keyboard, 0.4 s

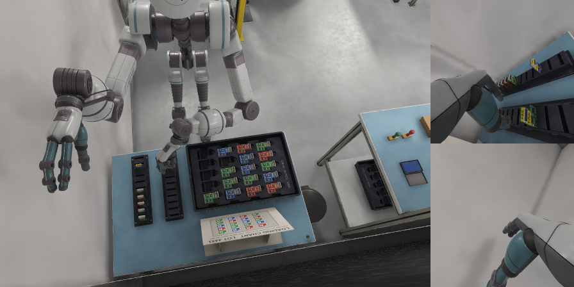R -344 678 209, 4 59 -81, 2 -81 -59, 119, tips 21 -14 152, 30 130 154, 6 130 154. L -230 1443 476, 9 89 -44, 75 23 62, 26, tips 22 -26 153, 22 -90 155, 9 -55 93. Base. Camera 1582, 2 92 40, 100 -2 0

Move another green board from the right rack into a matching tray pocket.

L> a63 r3 s29 k7 e12 l10 x1
